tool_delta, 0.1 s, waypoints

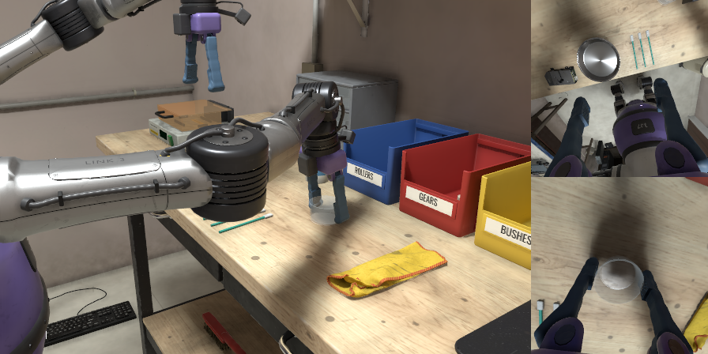R 117 366 838, 15 98 9, 52 0 -85, 65. L -119 137 907, 0 100 0, 53 0 -85, 100. Camera 391, 0 34 94, 100 1 0

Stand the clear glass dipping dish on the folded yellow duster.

R503501481500500500493 L500500500
